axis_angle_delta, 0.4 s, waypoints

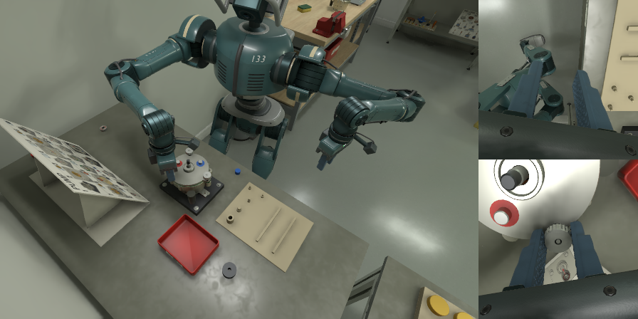R 498 -51 136, 0 0 -100, 72 70 0, 26. L 262 375 181, -1 0 -100, 91 -41 -1, 32. Base. Camera 834 307 777, -59 -23 -77, -43 90 6

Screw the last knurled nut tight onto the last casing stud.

right position: 0.0 0.0 -0.1; rotation: 0.01 -0.01 -1.00 46.7; gripper: 4.1
left position: 0.0 0.0 0.0
base: 0.0 0.0 0.0
